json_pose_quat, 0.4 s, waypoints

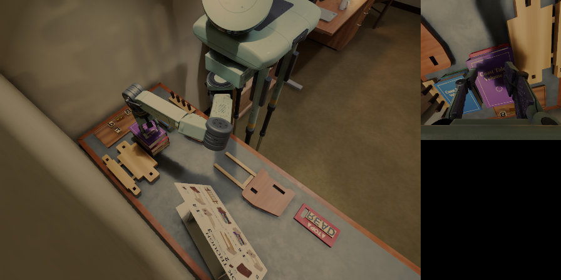R 573 -145 155, -1 1 -100, 95 -30 -1, 54. Base. Camera 805 474 1004, -38 -37 -85, -67 74 -2
{"arm": {"position": [0.573, -0.145, 0.155], "rotation": [0.007, -0.807, -0.590, 0.000], "gripper": 0.054}, "base": [0.000, 0.000, 0.000]}

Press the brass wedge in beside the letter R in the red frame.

{"arm": {"position": [0.590, -0.300, 0.155], "rotation": [0.001, -0.824, -0.566, -0.001]}}
